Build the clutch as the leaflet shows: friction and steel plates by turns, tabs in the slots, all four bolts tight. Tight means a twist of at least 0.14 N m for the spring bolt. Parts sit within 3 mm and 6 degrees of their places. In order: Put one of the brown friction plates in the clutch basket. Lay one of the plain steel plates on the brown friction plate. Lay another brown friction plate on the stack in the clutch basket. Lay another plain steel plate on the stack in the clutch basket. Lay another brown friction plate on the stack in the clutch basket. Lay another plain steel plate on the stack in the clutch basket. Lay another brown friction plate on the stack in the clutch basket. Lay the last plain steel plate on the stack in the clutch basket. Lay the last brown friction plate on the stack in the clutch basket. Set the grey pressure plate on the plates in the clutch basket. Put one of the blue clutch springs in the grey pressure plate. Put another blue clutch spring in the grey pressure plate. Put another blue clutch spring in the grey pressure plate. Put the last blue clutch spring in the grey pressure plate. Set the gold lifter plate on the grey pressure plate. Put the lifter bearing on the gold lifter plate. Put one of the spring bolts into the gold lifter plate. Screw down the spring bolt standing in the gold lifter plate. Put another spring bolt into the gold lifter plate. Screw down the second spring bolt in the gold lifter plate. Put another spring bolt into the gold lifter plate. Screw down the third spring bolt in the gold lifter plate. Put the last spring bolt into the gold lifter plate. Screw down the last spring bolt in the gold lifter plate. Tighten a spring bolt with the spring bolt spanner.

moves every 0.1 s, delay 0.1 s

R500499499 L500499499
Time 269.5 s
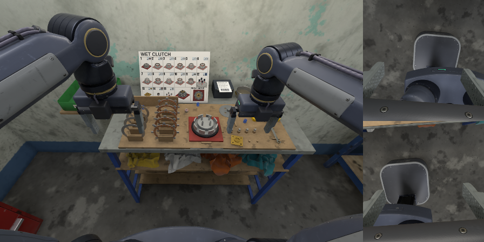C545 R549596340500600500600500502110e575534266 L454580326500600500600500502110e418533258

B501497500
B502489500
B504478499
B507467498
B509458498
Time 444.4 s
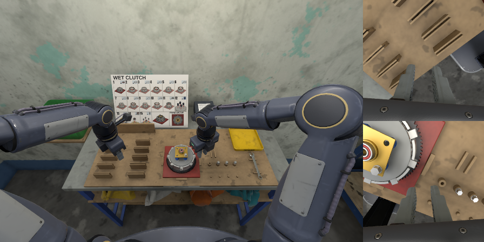C545 R521653353500600500583500556020e565548308 L433639344500600500571500430024e408541280

R535521500501474500500
R532520501500478500500
R523517500500484499500
R514513500500490499500
R506507499500495500500
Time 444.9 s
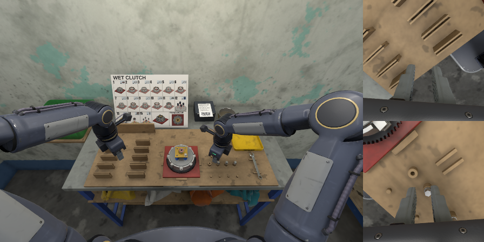C545 R537663354500600500553500584020e575552309 L433639344500600500571500430024e408541280

hold
hold
hold
hold
R499507500
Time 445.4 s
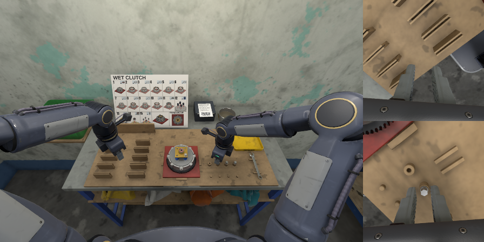C545 R538665354500600500550500587020e576553310 L433639344500600500571500430024e408541280

R499513500500500500480
R500510500
R500503500
hold
hold
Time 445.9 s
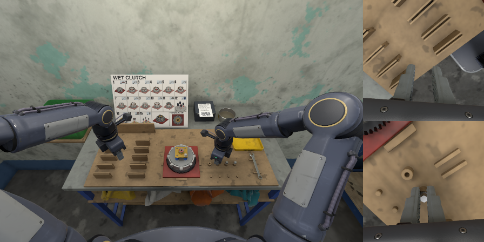C545 R538669354500600500550500587009e575555312 L433639343500600500571500430024e408541280

hold
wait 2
R500484499
R499468499
R492459500501496500500
R481460502500491500500
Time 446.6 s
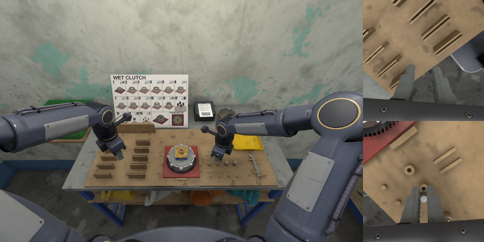C545 R538661354500600500549500587009e576552309 L433639343500600500571500430024e408541280

R467464504500485499500
R454469507500479500500
R446475508500475500500
R443479508500473500500e477511523
R441483508500472500500
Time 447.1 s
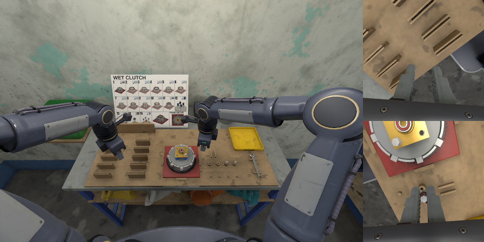C545 R520646357500600500522500597009e569550309 L433639344500600500571500430024e408541281

R442488508500472500500
R448501507500476500500
R458512506501481500500
R475518504501488501500
R489517501
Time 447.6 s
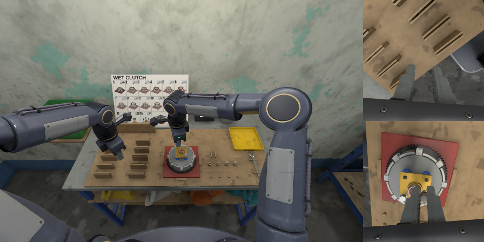C545 R492643361501600500478500597009e554558321 L433639343500600500571500430024e408541280

R499511499
R501503499500500500500
hold
R501499499
R501500499
R502503499
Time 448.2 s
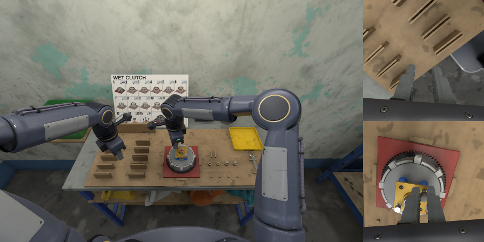C545 R489648362500600500473500596009e551561324 L433639343500600500571500430024e408541280

R502506499
R502508499
R501508499
R501505499
hold
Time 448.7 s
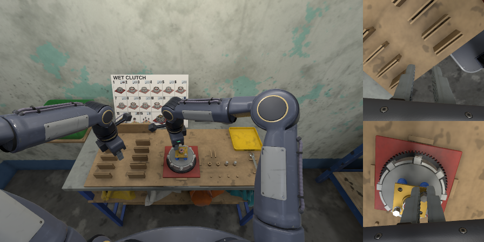C545 R489651362500600500473500596009e551562324 L433639343500600500571500430024e408541280

R501501499
hold
R501501499500504500500
R501501500500524500500
R501501502500547500500
R502501503500560500500e490493495
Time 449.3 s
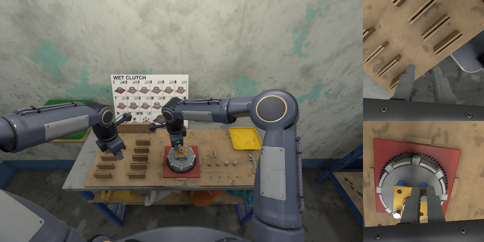C545 R489652362500600500485500599009e550561324 L433639343500600500571500430024e408541280

R502501503500562500500
R503501502500563500500
R504501502500562500500
R505501501501563500500
R505501500501561500500
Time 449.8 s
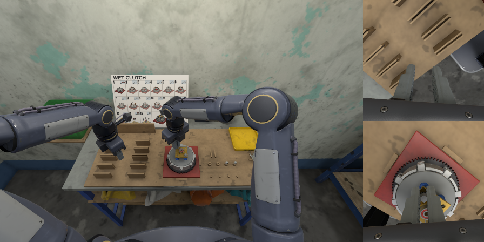C545 R490652364500600500581500559009e544557321 L433640344500600500571500430024e408541281

R505501499500555500500
R504501499500547500514
R503501499500528500505
R502501499500508500500
R500501499500478500500e508506506
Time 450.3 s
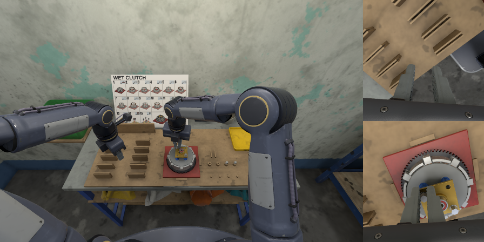C545 R492652364500600500597500477009e539553316 L433639344500600500571500430024e408541281

R498500499500453500500
R497499498500440500500
R497499497500438500500
R498499496500438500500
R498499496500438500500
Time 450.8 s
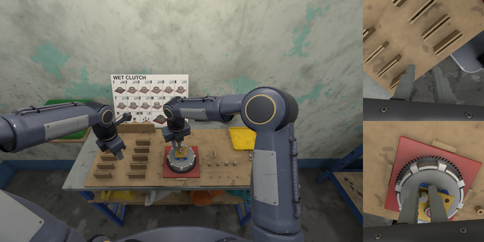C545 R491652364500600500592500540014e544556320 L433639343500600500571500430024e408541280

R499499496501438500500
R499500496501439500500e513511509
R500500496500445500500e513511509
R501500496500454500486e510510507
R501499497500472500500
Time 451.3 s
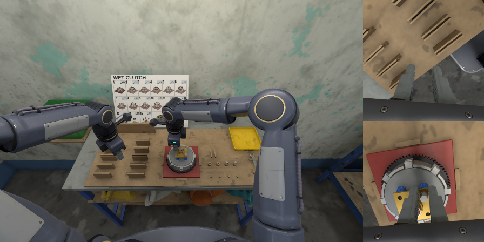C545 R490652363500600501507499600014e550561324 L433639343500600500571500430024e408541280

R501499498500493500500
R501499500500523500500
R500499502500547500500
R501499502500560500500
R502499502500562500500
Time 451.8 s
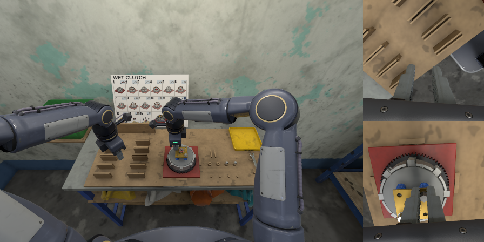C545 R490652362500600500506500600009e550560323 L433639343500600500571500430024e408541280

R502499502500561500500
R503499502500562500500e490492494
R504499501500562500500
R504499500500561500500
R504499500501555500500
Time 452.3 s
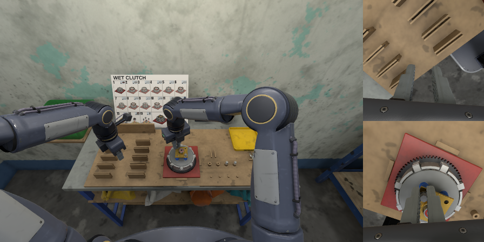C545 R491652364500600500592500539009e544556320 L433640343500600500571500430024e408541280

R504499499501545500515
R503499499500527500505
R502499499500506500500
R500499499500477500500
R498499499500453500500
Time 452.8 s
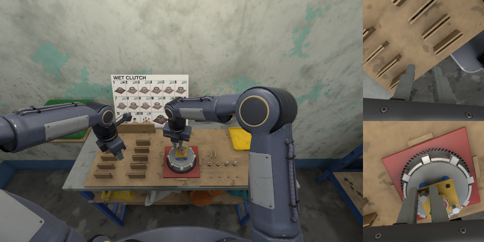C545 R492652364500600500597500476023e540553316 L433640343500600500571500430024e408541281

R497499499500440500500
R497500498500438500500e514512511
R498500497500439500500
R498500496500438500500
R499499496501438500500
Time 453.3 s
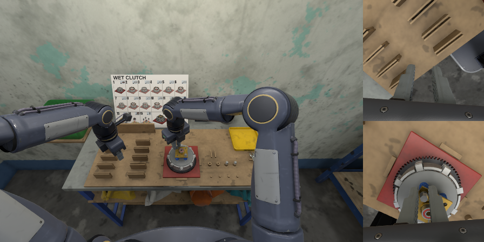C545 R490652364500600500574500568014e546557321 L433639343500600500571500430024e408541280

R499499496501440500500
R500499496500445500500
R501500496500455500486e510510507
R501500497500472500500e507507505
hold
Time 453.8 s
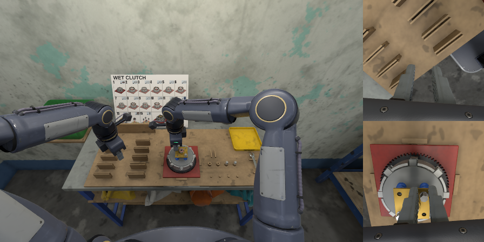C545 R490652362500600500482500598014e551562324 L433639343500600500571500430024e408541280

R501499499500498500500
hold
hold
hold
hold
R500499500500525500500
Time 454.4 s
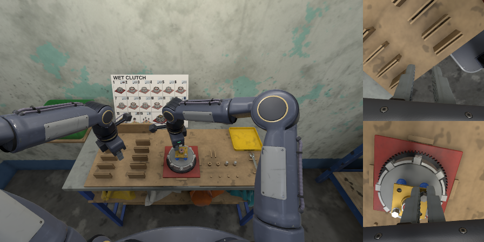C545 R490652362500600500472500596009e552562325 L433639343500600500571500430024e408541280

R500499502500550500500
R501499502500561500500
R502499502500562500500
R503499502500561500500e490493494
R503499502500561500500
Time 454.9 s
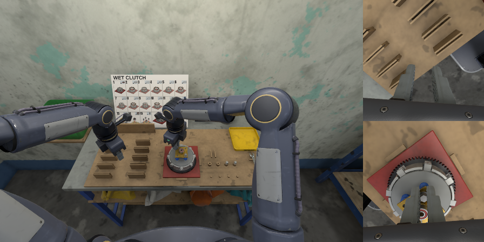C545 R490652363500600500558500582009e547558322 L433640343500600500571500430024e408541280

R504499501500562500500
R504499500500560500500
R504499500500554500500
R504499499500545500515
R503499499501528500505
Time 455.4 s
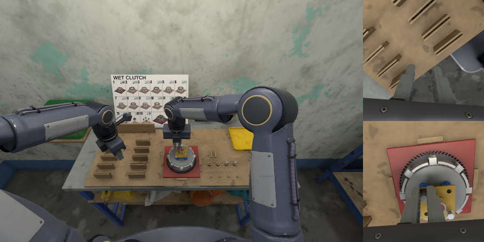C545 R491652364500600500600500491009e541554318 L433639343500600500571500430024e408541280

R502499499500507500500
R500499499500477500500
R498499499500453500500
R497499499500441499500e513511511
R497499498501439500500
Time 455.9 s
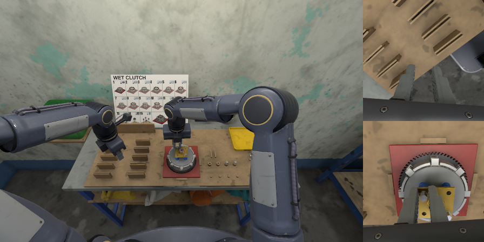C545 R491652364500600500600500508014e542554318 L433639343500600500571500430024e408541280

R498500497500439500500
R498500496500438500500
R499500496500438500500
R500499495500439500500
R500499496501446500500
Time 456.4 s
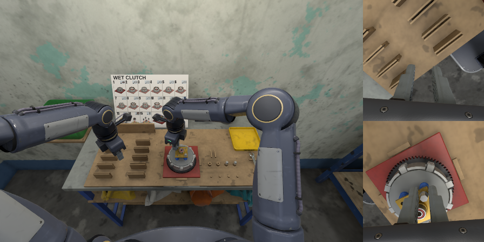C545 R490652363500600500526500596014e548559323 L433639343500600500571500430024e408541280

R500500497501455500486e510510507
R501500497500473500500
R501499498500493500500
R501499500500522500500
R500499502500547500500
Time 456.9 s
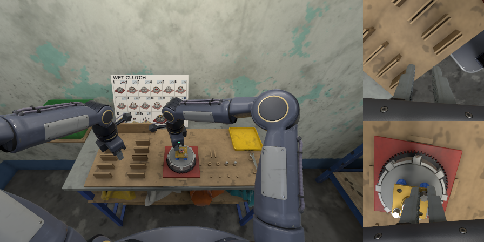C545 R490652362500600500475500597010e552562325 L433639343500600500571500430024e408541280

R501499502500560500500
R502499502500563500500
R502499502500561500500
R503499502500562500500
R504499501500561500500e490493493
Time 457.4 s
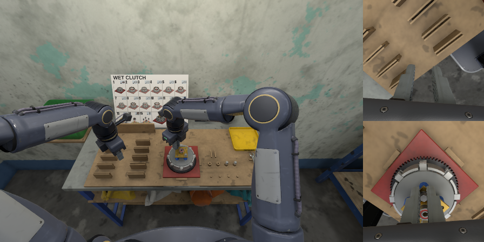C545 R490652364500600500574500567009e546557321 L433639343500600500571500430024e408541280

R504499501500561500500e491493493
R504499500500555500500e491493493
R504499499501545500514
R503499499501527500505
R502499499500506500500
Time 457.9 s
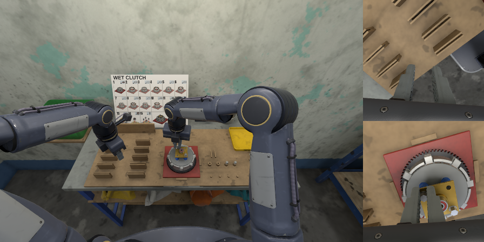C545 R492652364500600500598500478010e541553317 L433639344500600500571500430024e408541280

R499499499500477500500
R498499499500453500500
R497499499500441500500
R497500498500437500500
R498500497501437500500
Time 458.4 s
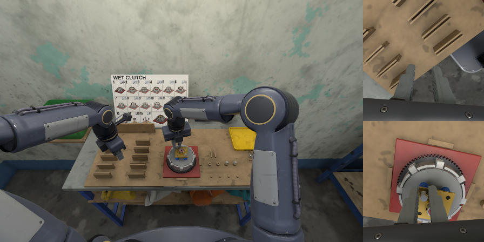C545 R491652364500600500592500540014e543555319 L433639343500600500571500430024e408541280

R499500496501438500500e513511510
R499499496500438499500e513512510
R499499496500439499500e512512510
R500499496500446500500
R501500496500455500486
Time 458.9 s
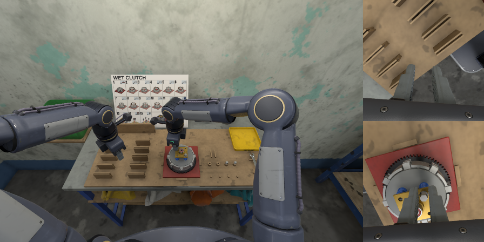C545 R489652362500600500506500600014e550561324 L433640343500600500571500430024e408541280

R501500497500472500500
R501499498500489500500
hold
hold
hold
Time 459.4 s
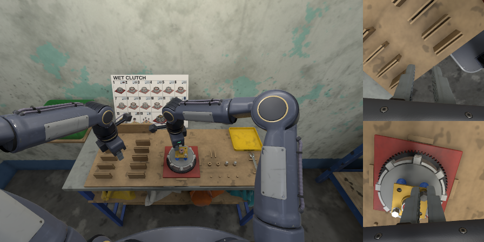C545 R490652362500600500473500596009e552563325 L433640343500600500571500430024e408541280

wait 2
R500500500500525500500
R500500502500549500500
R501500502500561500500
R502500502500562501500
R502500502500561500500e490493493
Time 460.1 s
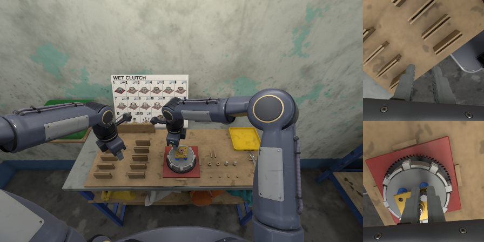C545 R490652363500600500529500596009e548560323 L433640343500600500571500430024e408541281

R503500502500562500500
R504500501500562500500
R504499501501560500500
R504499500501555500500
R504499499500546500514
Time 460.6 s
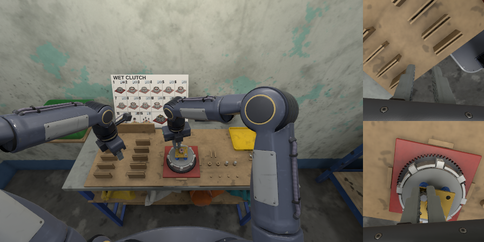C545 R491652364500600500598500518009e542555319 L433639343500600500571500430024e408541280

R503499499500528500505
R502499499500508500500
R500499500501478500500
R498499499501453500500e512509510
R497500498500440500500
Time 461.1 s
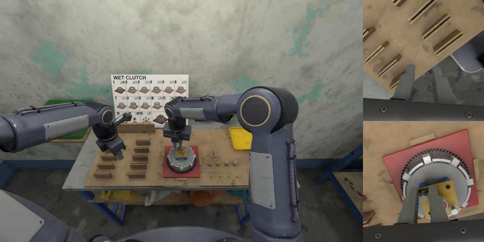C545 R492652364500600500599500487014e541553317 L433639343500600500571500430024e408541280

R498500498500437500500
R498499497500438499500
R498499496500438499500
R498499496500438500500
R499500496500440500500
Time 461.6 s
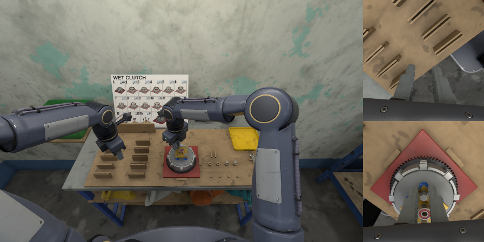C545 R490652363500600500556500583014e547558322 L433639343500600500571500430024e408541280

R500500496500444500500
R501500496500454500486e511510507
R501499497500472500500
R501499499501493500500
R500499501501523500500
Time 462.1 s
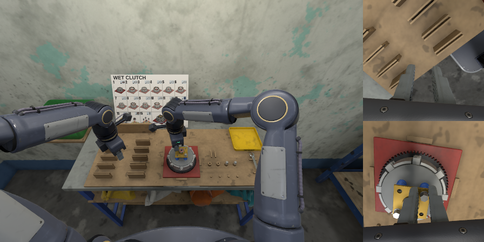C545 R490652362500600500474500597014e552563325 L433639343500600500571500430024e408541280

R500499502500547501500
R501499502500560501500
R502499502500562500500
R503499502500561500500
R503499502500561500500e490493494
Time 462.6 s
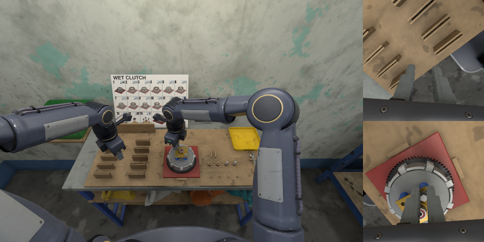C545 R490652363500600500549500587009e547558322 L433639343500600500571500430024e408541280

R504499501500563500500
R504499500500561500500
R504499500500554500500
R504499499500546500515
R503499499501528500505
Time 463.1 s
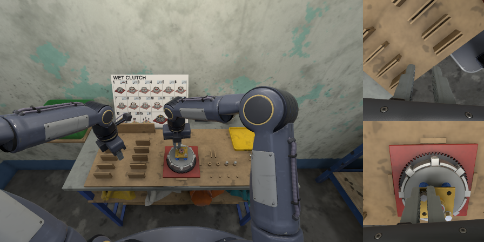C545 R491652364500600500600500508009e542554318 L433639343500600500571500430024e408541280

R502499499501507500500
R500499499500477500500
R498499499500452500500
R497500499500441500500
R497500498500438500500e513512512
